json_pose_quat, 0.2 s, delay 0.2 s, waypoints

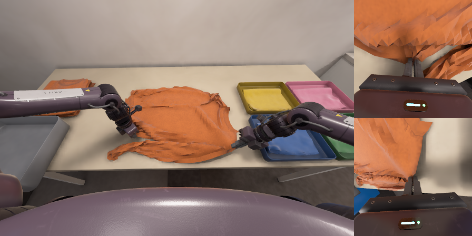R 358 -284 44, 0 47 -88, -25 -86 -45, 2. L 434 221 15, 1 -1 -100, -70 -71 0, 5. Base. Head 0 55. Camera 124 -15 614, 57 1 -82, 0 -100 -1
{"right": {"position": [0.358, -0.284, 0.044], "rotation": [0.239, -0.963, 0.124, 0.031], "gripper": 0.002}, "left": {"position": [0.434, 0.221, 0.015], "rotation": [0.002, 0.925, -0.381, 0.008], "gripper": 0.005}, "base": [0.000, 0.000, 0.000], "head": [0.000, 0.961]}

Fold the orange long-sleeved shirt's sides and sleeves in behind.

{"right": {"position": [0.357, -0.283, 0.045], "rotation": [0.237, -0.962, 0.132, 0.033], "gripper": 0.000}, "left": {"position": [0.434, 0.231, 0.055], "rotation": [0.004, 0.923, -0.385, 0.007], "gripper": 0.007}, "base": [0.000, 0.000, 0.001]}
